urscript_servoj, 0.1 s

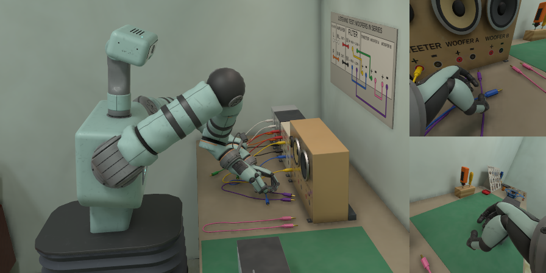R joints 130 24 -113 121 -133 110 -14, 431 -62 973, 52 6 -85, 26 -96 9, 12, tips 14 23 90, 14 56 92, 5 37 62. L joints 43 77 -64 110 -124 13 -116, 475 216 823, -3 -66 -75, -100 5 0, 11, tips 14 -22 90, 15 -56 92, 6 -36 62. Torso joints 227. Base. Camera 288 -1239 1562, -1 94 -33, 100 -2 -9
servoj([2.2617, 0.4234, -1.9735, 2.1101, -2.3299, 1.9237, -0.2415]) # right
rq_move(218) # right
set_thumb([0.014, 0.023, 0.090]) # right
set_index([0.014, 0.056, 0.092]) # right
set_middle([0.005, 0.037, 0.062]) # right
servoj([0.7438, 1.3357, -1.1236, 1.9172, -2.1725, 0.2224, -2.0171]) # left
rq_move(219) # left
set_thumb([0.014, -0.022, 0.090]) # left
set_index([0.015, -0.056, 0.092]) # left
set_middle([0.006, -0.036, 0.062]) # left
set_torso([0.227])
set_base([0.000, 0.000, 0.0000])

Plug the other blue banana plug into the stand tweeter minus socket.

set_thumb([0.014, 0.022, 0.090]) # right
set_index([0.014, 0.057, 0.092]) # right
servoj([0.6765, 1.2545, -1.0449, 1.9056, -2.3027, 0.2920, -1.9786]) # left
rq_move(218) # left
set_thumb([0.014, -0.021, 0.091]) # left
